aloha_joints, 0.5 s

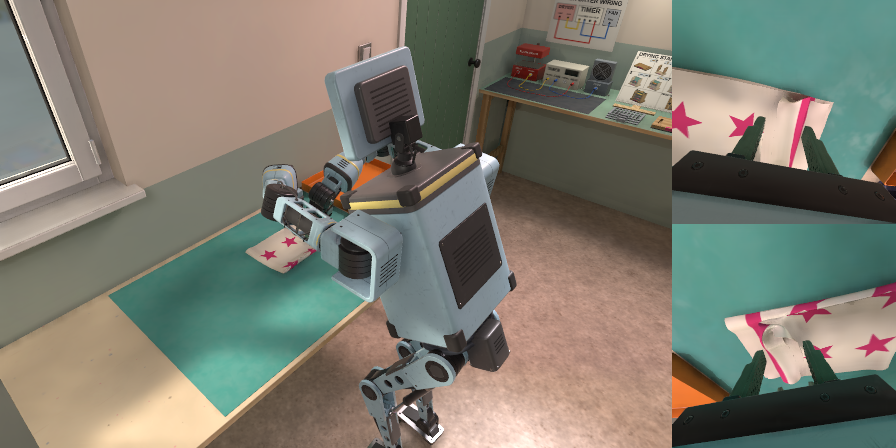R joints 121 9 -111 101 -109 76 -83, 490 -7 67, 34 -9 -94, 1 100 -9, 52. L joints 117 -1 -112 50 109 -70 -132, 610 -10 63, 0 -9 -100, -1 -100 9, 52. Torso joints 416. Base. Camera -518 945 1091, 56 -59 -58, -74 -67 -2
[2.043, -0.021, -1.947, 0.881, 1.898, -1.225, -2.306, 0.47, 2.118, 0.158, -1.937, 1.766, -1.895, 1.325, -1.452, 0.47, 0.416, 0.000, 0.000, 0.000]

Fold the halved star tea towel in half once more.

[2.041, 0.059, -1.937, 0.944, 1.876, -1.202, -2.324, 0.38, 2.098, 0.082, -1.926, 1.661, -1.878, 1.328, -1.490, 0.38, 0.416, 0.000, 0.000, 0.000]
